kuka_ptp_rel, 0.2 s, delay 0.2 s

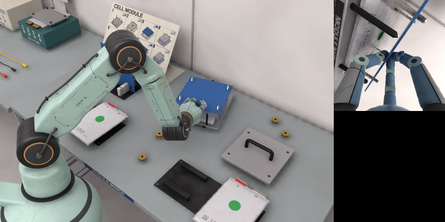R joints 62 43 117 -52 -69 19, 398 -443 85, 93 -23 -29, 27 -8 96, 0, tips 0 -9 147, 4 6 146, -5 6 146. Torso joints 255. Base. Camera -670 -507 991, 74 13 -66, 16 -99 -2

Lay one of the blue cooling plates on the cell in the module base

PTP_REL {A1 0.02, A2 -0.36, A3 -0.12, A4 -0.33, A5 0.98, A6 0.32}
GRIP(27.3)
